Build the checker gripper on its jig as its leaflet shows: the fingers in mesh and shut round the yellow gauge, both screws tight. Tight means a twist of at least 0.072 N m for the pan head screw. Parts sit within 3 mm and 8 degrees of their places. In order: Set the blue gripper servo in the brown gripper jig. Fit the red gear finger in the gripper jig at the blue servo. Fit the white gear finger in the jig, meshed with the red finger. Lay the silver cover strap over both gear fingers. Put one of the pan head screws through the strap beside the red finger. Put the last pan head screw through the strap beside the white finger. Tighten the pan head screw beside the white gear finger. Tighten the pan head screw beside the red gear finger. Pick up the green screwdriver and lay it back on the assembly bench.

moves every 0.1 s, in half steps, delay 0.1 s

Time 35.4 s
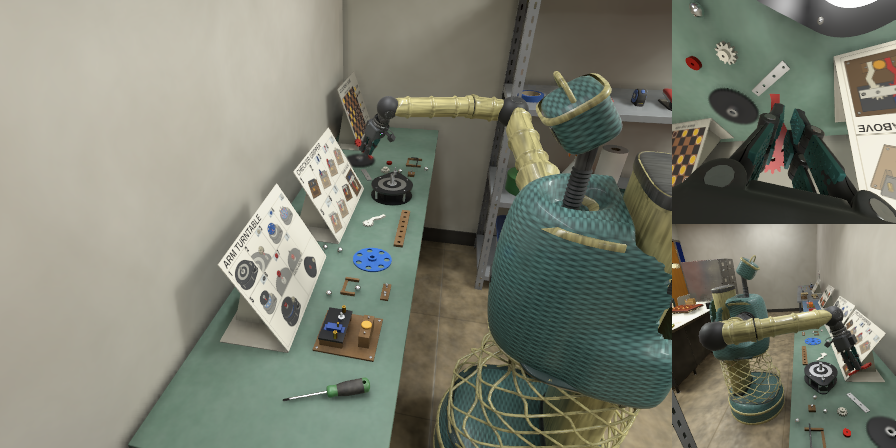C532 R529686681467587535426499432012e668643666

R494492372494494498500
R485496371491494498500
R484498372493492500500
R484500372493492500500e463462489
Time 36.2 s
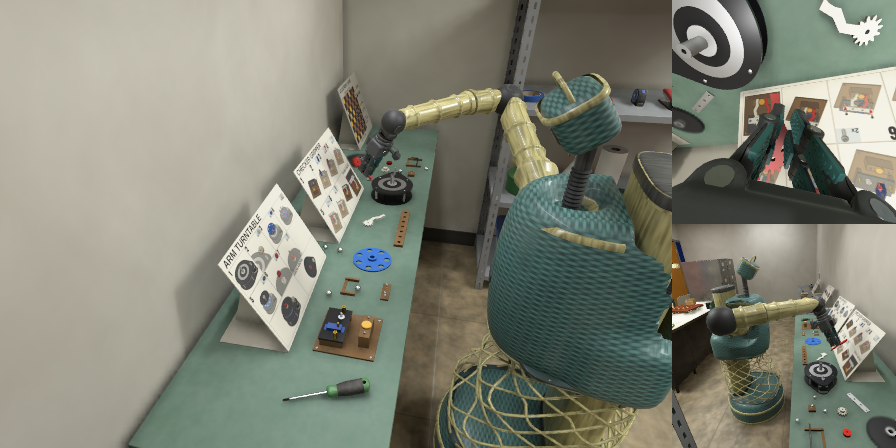C532 R523684627462589525433492426012e655627662

R484506372491490498500e441454478
R484506372491490498500e437452474
R484506372490492500500e435452470
R485506371490492500500e432444461
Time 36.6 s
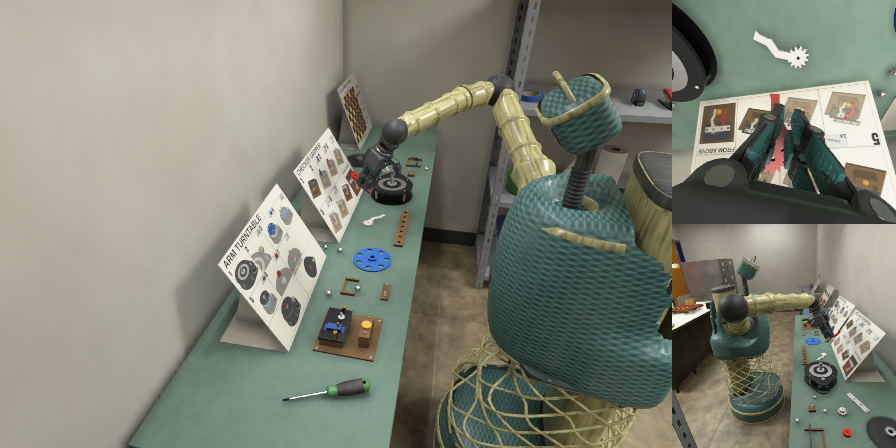C532 R520685600460590518438488423012e642616656

R485506371490490500500e431438452
R484504372490490500500e428444453
R484506372490492500500e422456454
R484506372490492500500e419462451
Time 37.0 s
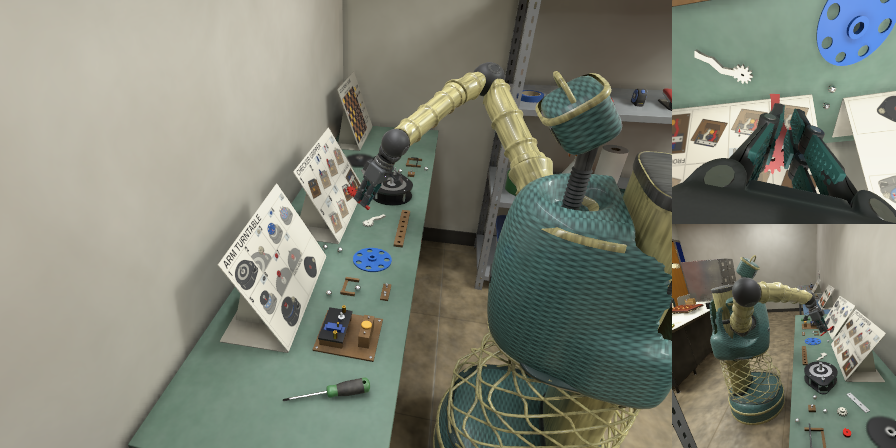C532 R518686576458590511442483420012e631606649

R484508369490490500500e418464445
R484506369490490500500e416466441
R485506371490492500500e416470439
R485506371490492500500e417474434
